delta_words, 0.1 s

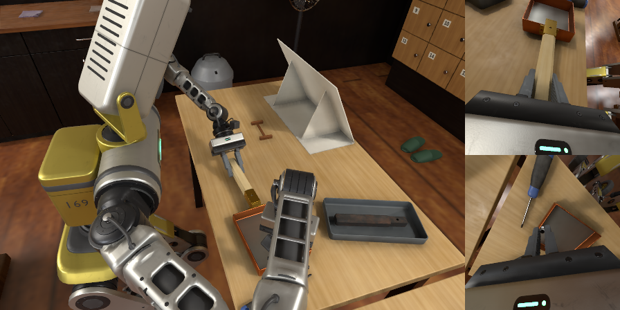R 120 620 371, 0 100 0, -92 0 38, 10. L 16 699 696, 30 57 -76, -93 0 -37, 29. Base. Camera 732, 0 67 74, 100 -1 0

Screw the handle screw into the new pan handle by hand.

R left 2 away 6 close 3 L right 0 tipaway 0 close 29 B500500500
